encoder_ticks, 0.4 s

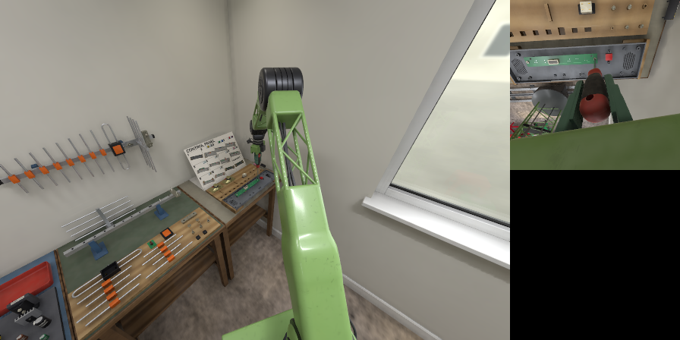R joints 8 44 86 0 50 -52, 945 -119 166, -1 0 -100, 71 -71 0, 32. Torso joints 615. Base. Camera 25 170 760, 79 -23 -56, -28 -96 0
2134,2547,3027,2044,2622,1451,32,615,0,0,2048

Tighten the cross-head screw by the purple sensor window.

2134,2547,3030,2044,2615,1537,0,615,0,0,2048
